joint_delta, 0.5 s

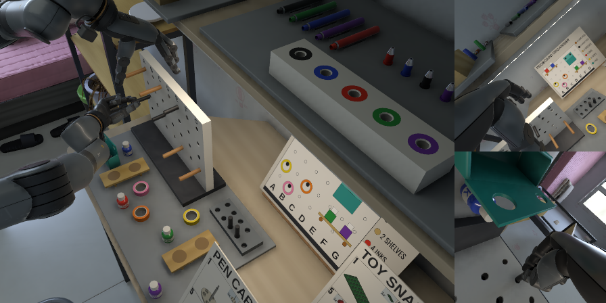R joints 87 13 -110 72 -27 -35 32, 637 237 141, 99 16 -1, -15 93 -34, 0, tips 17 39 123, 24 51 124, 6 58 125, -14 43 56. L joints 97 32 -53 84 63 -99 65, 630 -37 432, 0 0 -100, -100 0 0, 96, tips 17 13 122, 29 -106 123, 6 -107 125, -18 -107 121. Torso joints 730. Camera 476 -727 921, 30 62 -73, 90 -44 0

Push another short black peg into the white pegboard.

R502491499468488522520500t501512495i500497499m500489495r500500500 L501500501500501499500500
